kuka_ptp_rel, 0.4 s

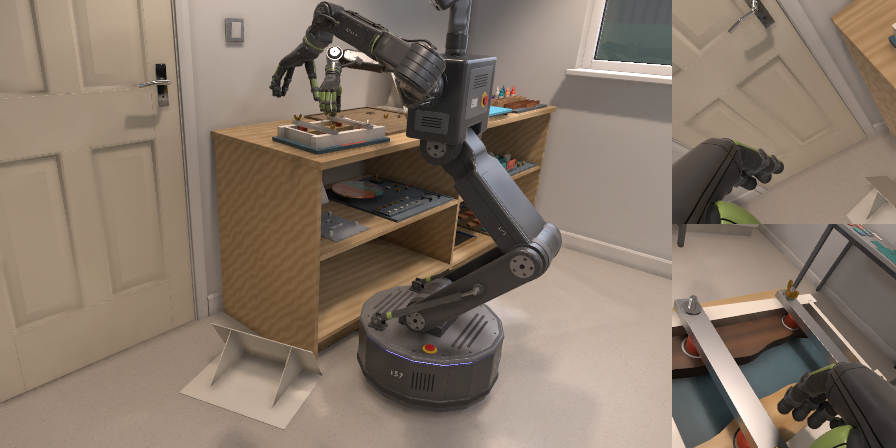R joints 90 26 -83 54 124 -94 -73, 529 -132 917, -14 -5 -99, -29 96 0, 60, tips 15 14 125, 21 87 126, 4 90 125, -12 90 122, -28 92 108. L joints 67 121 -38 126 110 -71 14, 283 432 1056, 0 0 -100, -100 0 0, 96, tips 15 12 123, 21 -106 124, 4 -106 125, -13 -107 122, -28 -104 102. Torso joints 324. Base. Camera -586 1580 1254, 50 -78 -37, -83 -55 3

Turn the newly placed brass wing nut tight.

R: PTP_REL {A1 -0.17, A2 0.17, A3 0.03, A4 0.20, A5 -0.08, A6 0.10, A7 -0.05}
R: GRIP(69.7)
R: SET_thumb({thumb_x -1.0, thumb_y -25.4, thumb_z 2.0})
R: SET_index({index_x 0.0, index_y 9.9, index_z -1.1})
R: SET_middle({middle_x 0.0, middle_y 3.1, middle_z 1.0})
L: PTP_REL {A1 -0.03, A2 -0.01, A3 0.06, A4 0.03, A5 -0.01, A6 -0.02, A7 0.05}
